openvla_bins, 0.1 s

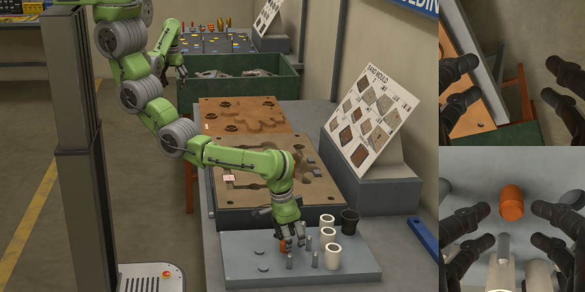R 199 264 1343, 21 85 48, -25 -42 87, 37, tips 18 -27 146, 18 26 146, -18 27 146, -18 -26 146. L -209 -286 2196, 0 90 43, -97 -11 22, 63, tips 18 39 147, 18 -39 147, -18 -39 147, -18 39 147. Base. Camera 891, 0 -90 -43

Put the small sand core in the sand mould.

128 128 128 128 128 128 45 128 129 128 128 127 128 128 127 128 128 129 128 128 128 128 128 128 128 127 128 128 128 128 128 128 128 128 128 128 128 128 128 128 128
